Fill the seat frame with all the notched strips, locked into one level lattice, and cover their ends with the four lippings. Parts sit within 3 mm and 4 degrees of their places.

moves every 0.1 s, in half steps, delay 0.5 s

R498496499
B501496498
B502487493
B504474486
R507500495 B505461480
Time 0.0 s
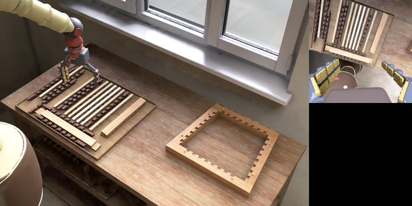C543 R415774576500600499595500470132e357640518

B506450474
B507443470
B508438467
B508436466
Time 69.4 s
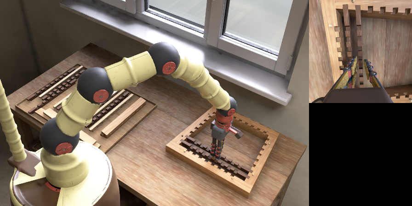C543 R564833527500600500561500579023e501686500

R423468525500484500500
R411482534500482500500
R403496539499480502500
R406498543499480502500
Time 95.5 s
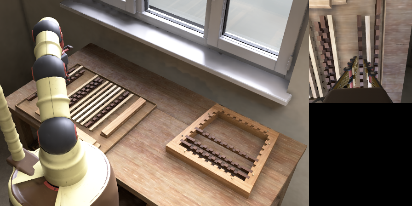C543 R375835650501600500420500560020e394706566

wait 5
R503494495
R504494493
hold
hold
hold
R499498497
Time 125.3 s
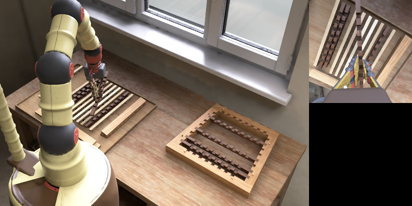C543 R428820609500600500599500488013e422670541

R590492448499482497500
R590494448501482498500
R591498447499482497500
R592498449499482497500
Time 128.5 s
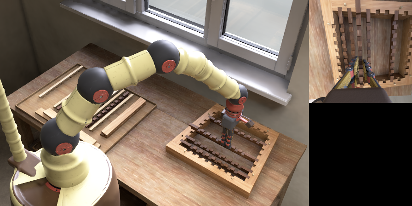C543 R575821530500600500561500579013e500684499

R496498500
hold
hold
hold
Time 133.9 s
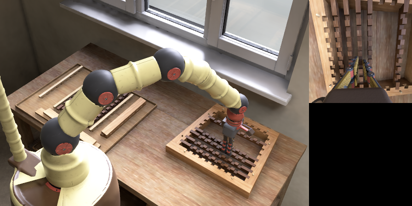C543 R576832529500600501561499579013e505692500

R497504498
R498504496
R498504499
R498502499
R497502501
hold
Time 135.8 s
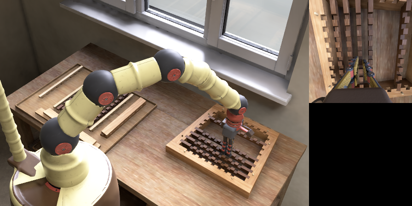C543 R576833529500600500561500580013e505693501

hold
R498488499
R496476500
R495458501
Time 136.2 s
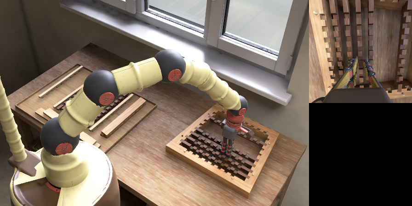C543 R576834529500600500561500580018e505693500

R491448504500498500500
R475442515500492500500
R450448526500484500500
R428466541500476500500
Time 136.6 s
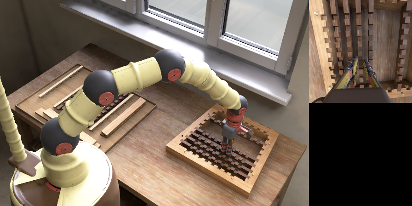C543 R576833529500600500561500580018e505693500

R414484549499472502500
R405498551499470502500
R404500550500470500500
R404500550502470501500
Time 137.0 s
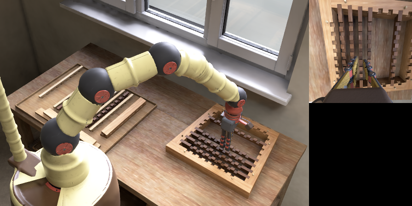C543 R572823531501600501557499582018e501686500

R406494554502470501500
R409494553499470502500
R411496554500470500500
R409496553501472503500
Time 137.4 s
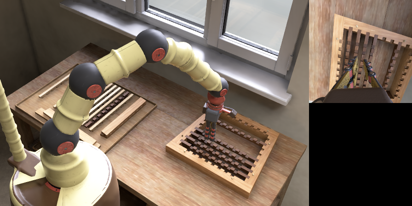C543 R554820541501600500539500592018e492678505

R409492553502470501500
R411492554502470501500
R411494554501470503500
R412496553501470503500
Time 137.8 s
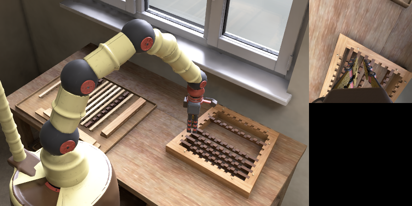C543 R535820553501600500518500598018e481672511

R411496550500470500500
R412494548502470501500
R413490551502470501500
R410492552501470503500
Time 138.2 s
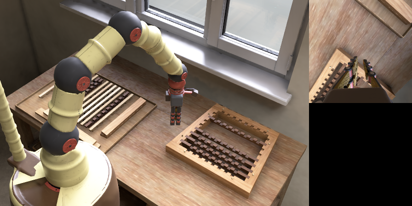C543 R517820564501600500496500600018e471669518

R405494551501472503500
R407498552502470501500
R410500552502470501500
R412500553501470503500
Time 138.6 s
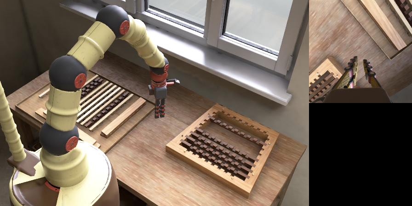C543 R498819575501600500474500597018e461667524

R412498553501470503500
R411498554502470501500
R410498556502472501500
R416498553502472501500
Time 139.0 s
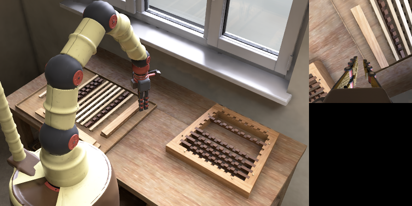C543 R479819587501600500453500589018e451667529

R426500547501474503500
R440514535501478503500
R454532524502484501500
R472544512502492501500
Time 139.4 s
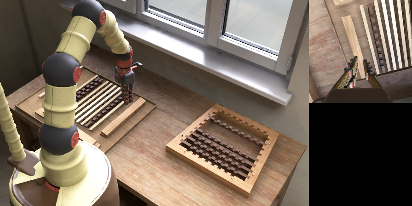C543 R460819599501600500435500576018e441668536

R486546504502496501500
R498540499
R501530498
R502520497
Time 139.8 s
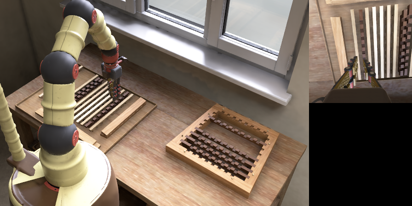C543 R445822608500600500423500564018e432672542

R501512498
R500504500
hold
hold
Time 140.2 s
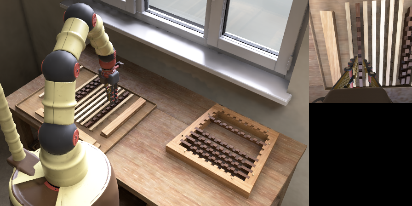C543 R443832610500600500421500561018e431678547

hold
hold
hold
hold
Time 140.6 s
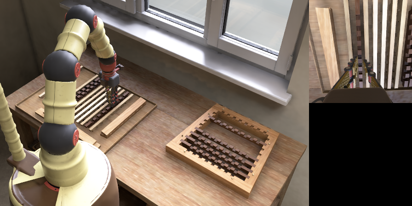C543 R443835610500600501421500561018e431681549

hold
hold
hold
R502496497
R503496495
hold
R502498497
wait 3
R500498496
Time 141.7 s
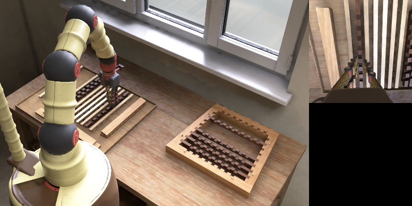C543 R443835610500600501421500561018e431681549

R501500494
R501502494
hold
R501502498
R501502498
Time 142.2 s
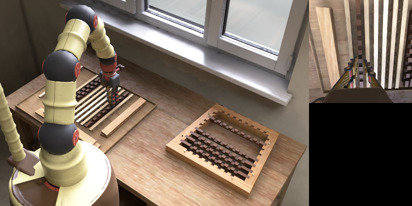C543 R443835610500600501421500561018e432681549

R502502497
R500500496
R500500496
hold
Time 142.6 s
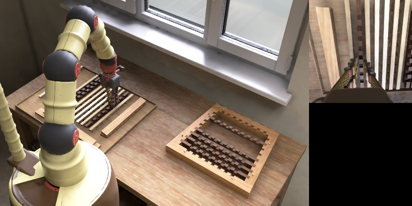C543 R443836609500600501421500561018e432681549

hold
hold
hold
hold
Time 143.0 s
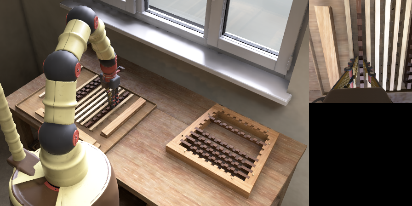C543 R444837609500600501421500561018e432682549

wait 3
R499498497
R498502499
R499504497
R499502497
R502500497
R500500496
R500500496
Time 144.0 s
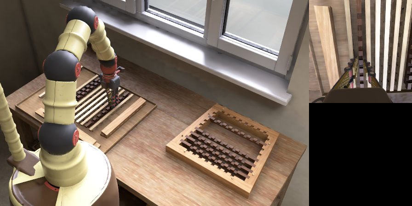C543 R443837609500600501421500561018e432682550

hold
hold
R500500496500500500492
hold
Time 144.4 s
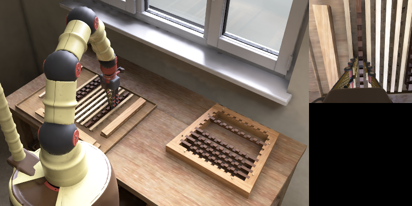C543 R443838609500600501421500561018e432683550

hold
hold
hold
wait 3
R501496498500500500496
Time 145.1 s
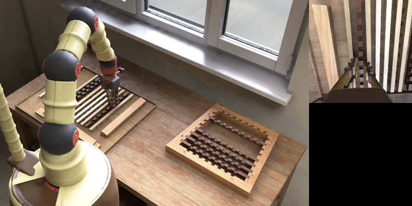C543 R443838609500600501421500561018e432683550

R501496498500500500504
hold
hold
R501490498
R501482498
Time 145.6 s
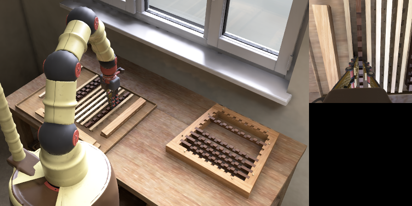C543 R443839609500600501421500561013e432683550

R501468498
R502458497
R505446496
R514440492500504500500
R536444482500510500500
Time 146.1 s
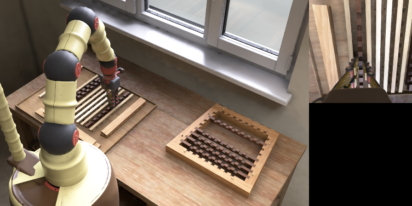C543 R443838609500600501421500561013e432683550

R558454469499516502500
R577470459499524502500
R589482459500528500500
R594490457498528499500
